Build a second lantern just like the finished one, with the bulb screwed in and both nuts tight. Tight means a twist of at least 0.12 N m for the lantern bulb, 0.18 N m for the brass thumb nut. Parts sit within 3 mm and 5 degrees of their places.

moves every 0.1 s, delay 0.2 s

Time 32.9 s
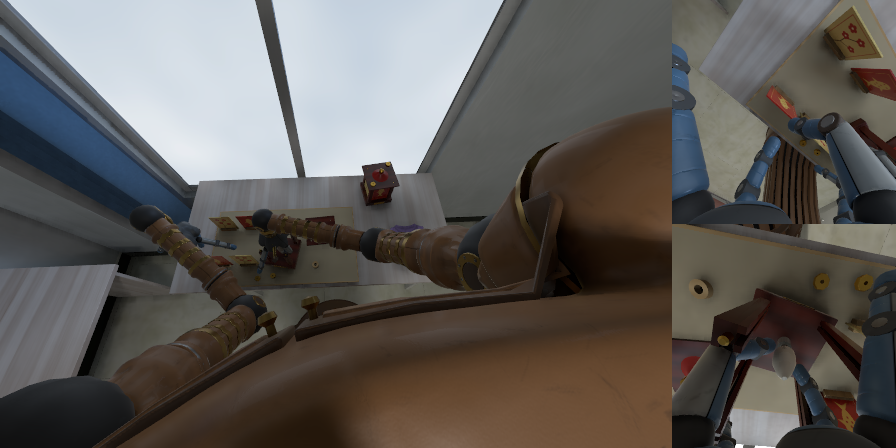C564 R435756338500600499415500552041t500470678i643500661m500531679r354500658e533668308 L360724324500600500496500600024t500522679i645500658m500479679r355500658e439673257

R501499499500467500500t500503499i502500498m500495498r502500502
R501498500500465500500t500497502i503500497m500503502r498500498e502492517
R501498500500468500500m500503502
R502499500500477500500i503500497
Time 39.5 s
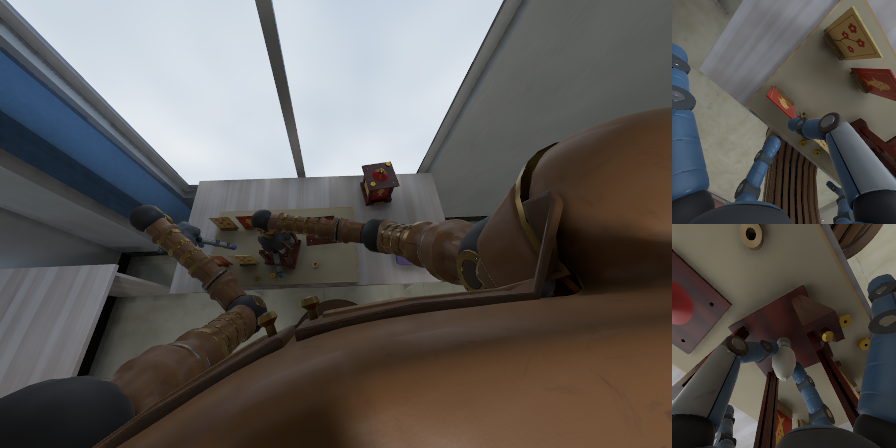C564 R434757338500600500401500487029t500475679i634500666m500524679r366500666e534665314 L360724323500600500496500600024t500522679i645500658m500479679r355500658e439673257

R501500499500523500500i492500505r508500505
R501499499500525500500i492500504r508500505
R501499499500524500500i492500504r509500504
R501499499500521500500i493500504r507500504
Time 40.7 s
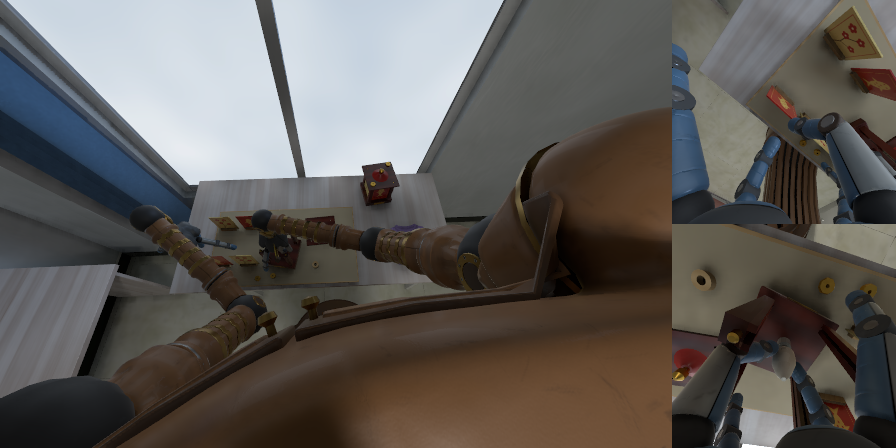C564 R435757338499600500412499547029t500475679i616500677m499524679r383500677e533668307 L360724323500600500496500600024t500522679i645500658m500479679r355500658e439673257

Rt500498500m500502500
Rt500498500m500502500
Rt500496500m500504500
Ri503500498r496500498
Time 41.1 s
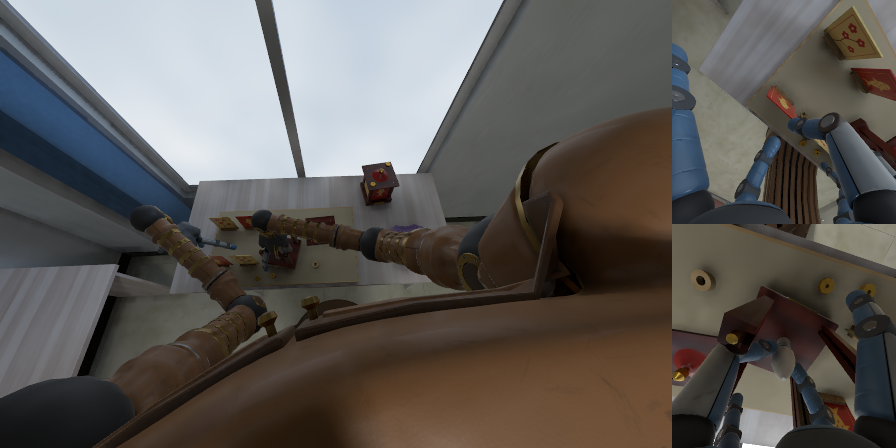C564 R435757338500600500412500547033t500473680i617500677m499526679r383500677e533668308 L360724323500600500496500600024t500522679i645500658m500479679r355500658e439673257

Ri516500491r484500491
Ri519500489m501501500r479500487
R501499500500499500500i519500488r480500486
R501498500500490500500i515500489r486500490
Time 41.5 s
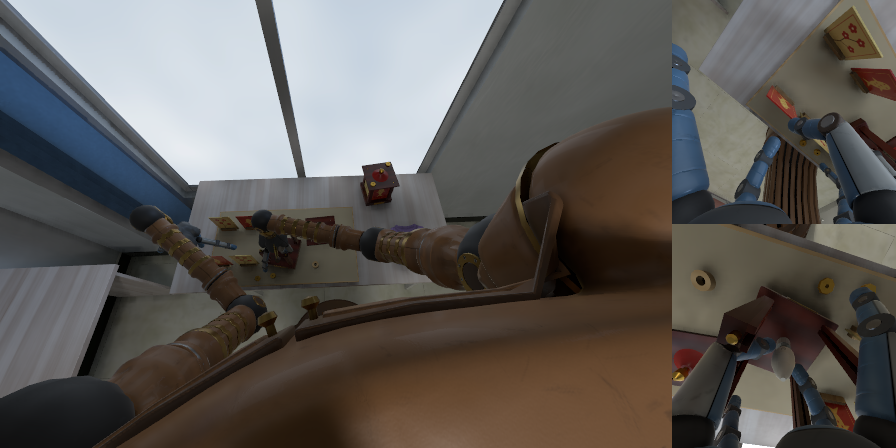C564 R435757338500600500412500547040t500470680i629500670m499529679r371500670e533668308 L360724324500600500496500600024t500522679i645500658m500479679r355500658e439673257

R501498499500480500500i510500492r490500492
R501499499500474500500t500501499i507500494e502495513
R501499500500470500500
R502499501500471500500
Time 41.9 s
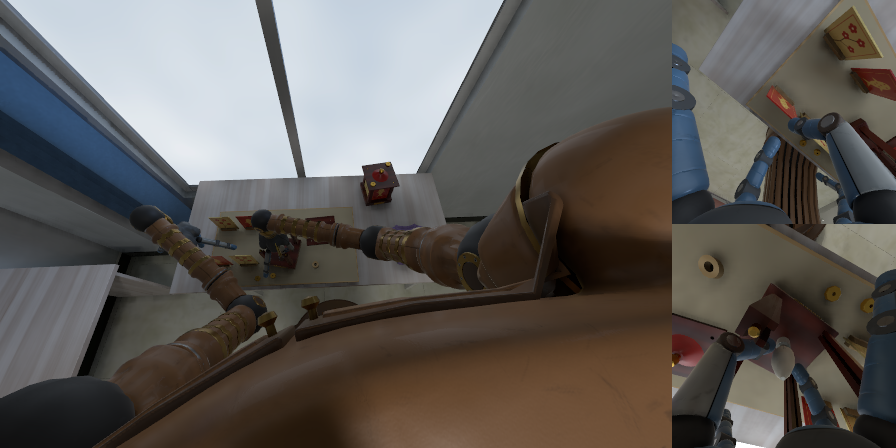C564 R434757338500600500402500522040t500470679i644500659m500529679r356500659e533667311 L360724324500600500496500600024t500522679i645500658m500479679r355500658e439673257

R502499500500475500500r499500499
R502499500500485500500
hold
R501499499
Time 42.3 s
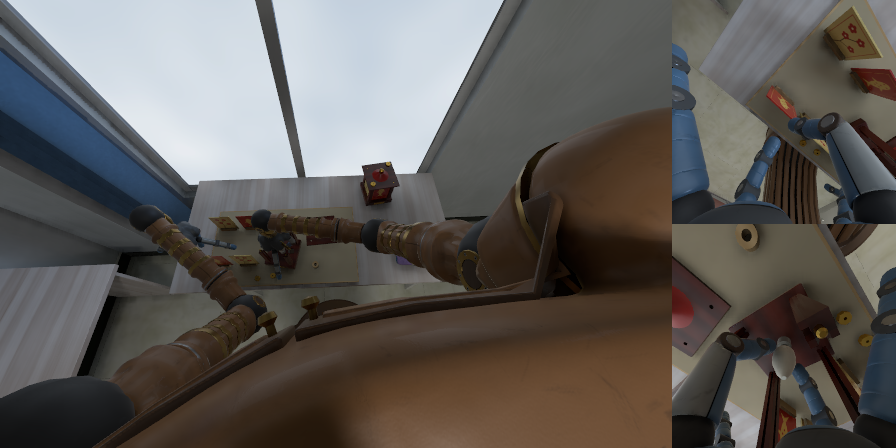C564 R435756339500600500401500486039t500471679i646500658m500529679r354500658e534665314 L360724323500600500496500600024t500522679i645500658m500479679r355500658e439673257

hold
Rt500502500m500497500
Rt500504500m500494500
Rt500504500
Rt500504500m500494499
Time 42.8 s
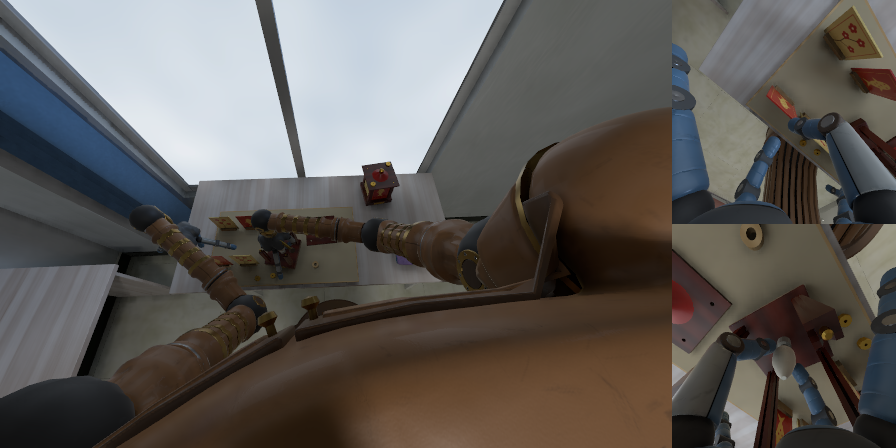C564 R435756339500600500401500486035t500472679i646500658m500527679r354500657e534665314 L360724323500600500496500600024t500522679i645500658m500479679r355500658e439673257

Rt500501500m500498499
Rt500503498i498500501m500494497r502500502
Rt500506497i492500506m500490495r507500506
hold
Ri492500506r508500506
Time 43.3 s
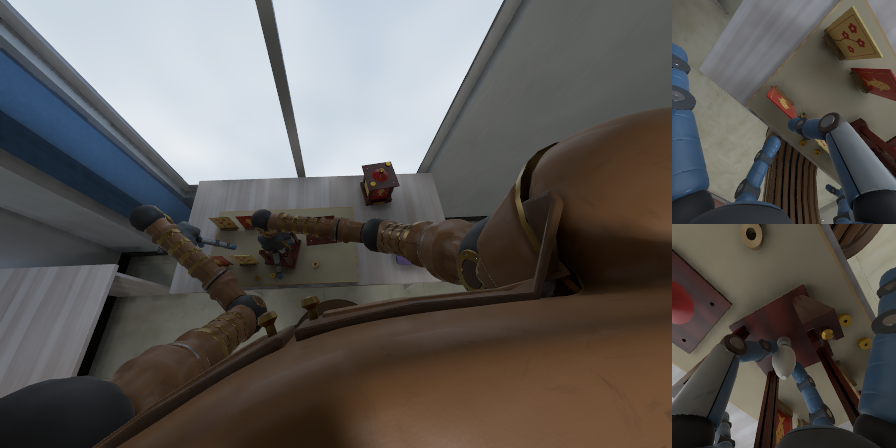C564 R435756339500600500401500486030t500475678i643500660m500524679r356500659e534665314 L360724323500600500496500600024t500522679i645500658m500479679r355500658e439673257

Ri492500506r508500506
Ri492500505r508500506
R501499499500506501500i492500505r508500505
R501499500500513501500i492500505r508500505
